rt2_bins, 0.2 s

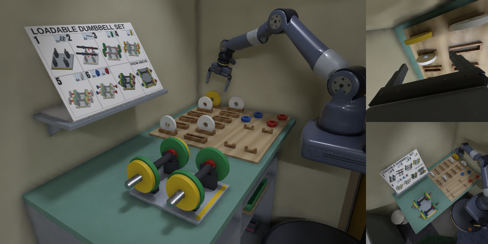R 681 -221 165, 29 1 -96, -96 0 -29, 110. Base. Camera 25 1067 517, 53 -76 -37, -83 -56 -3

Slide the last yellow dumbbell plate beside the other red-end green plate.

0 138 107 123 128 128 128 0 128 128 128
